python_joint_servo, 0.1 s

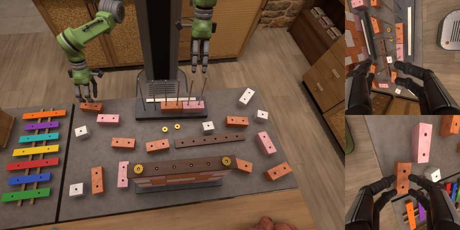R joints 20 -19 49 79 39 -107 20, 511 -327 78, 35 -3 -93, 93 -7 36, 24, tips 18 -20 146, 18 20 147, -18 20 146, -18 -20 146. L joints -8 -32 88 76 60 -149 65, 480 144 268, 32 -3 -95, -95 6 -32, 48, tips 19 -10 135, 18 -74 147, -18 -74 147, -18 -9 133. Torso joints 731. Base. Camera 995 10 782, -48 5 -88, 5 100 2
right.servo_j([0.341, -0.330, 0.851, 1.374, 0.683, -1.869, 0.340])
right.gripper.move(0.024)
right.move_thumb(0.018, -0.020, 0.146)
right.move_index(0.018, 0.020, 0.147)
right.move_middle(-0.018, 0.020, 0.146)
right.move_ring(-0.018, -0.020, 0.146)
left.servo_j([-0.141, -0.562, 1.537, 1.323, 1.047, -2.597, 1.131])
left.gripper.move(0.048)
left.move_thumb(0.019, -0.010, 0.135)
left.move_index(0.018, -0.074, 0.147)
left.move_middle(-0.018, -0.074, 0.147)
left.move_ring(-0.018, -0.009, 0.133)
torso.move(0.731)
base.move(0.000, 0.000, 0.000)

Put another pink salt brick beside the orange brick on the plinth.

right.servo_j([0.203, -0.273, 0.829, 1.339, 0.634, -1.854, 0.462])
right.move_thumb(0.018, -0.019, 0.146)
left.servo_j([-0.002, -0.424, 1.520, 1.215, 1.111, -2.617, 1.026])
left.gripper.move(0.049)
left.move_index(0.018, -0.075, 0.146)
left.move_middle(-0.018, -0.074, 0.146)
torso.move(0.730)
